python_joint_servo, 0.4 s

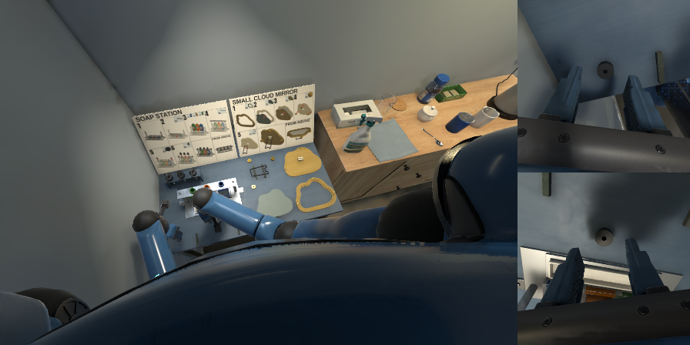R joints -49 13 70 0 -83 26, 364 106 67, 0 -1 -100, -38 93 -1, 48. L joints 17 -15 102 1 -86 137, 332 289 71, 2 0 -100, -45 -89 0, 48. Torso joints 845. Base. Camera 91 -15 951, 44 -11 -89, -24 -97 0
right.servo_j([-0.850, 0.229, 1.223, -0.004, -1.455, 0.461])
right.gripper.move(0.048)
left.servo_j([0.291, -0.256, 1.772, 0.010, -1.500, 2.384])
left.gripper.move(0.048)
torso.move(0.845)
base.move(0.000, 0.000, 0.000)

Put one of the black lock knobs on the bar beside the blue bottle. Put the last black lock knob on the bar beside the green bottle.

right.servo_j([-0.849, 0.229, 1.223, -0.004, -1.455, 0.462])
left.servo_j([0.295, -0.264, 1.760, -0.001, -1.496, 2.453])
